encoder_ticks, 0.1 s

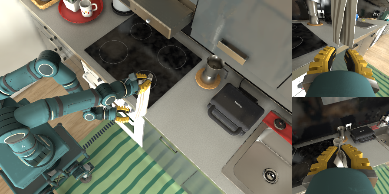R joints -95 14 -111 114 164 4 8, 580 -345 1283, 92 -20 -34, -21 -98 1, 0. L joints -35 67 8 108 0 -63 153, 506 -297 953, 70 -70 -14, -71 -70 -7, 23. Torso joints 98. Camera 170 -710 2226, 34 30 -89, 71 -71 3
966,2207,787,3346,3915,2099,2142,0,1645,2813,2136,3276,2052,1330,3793,23,98

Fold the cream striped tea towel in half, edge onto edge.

966,2207,787,3346,3915,2099,2142,0,1645,2813,2136,3276,2052,1330,3793,21,98
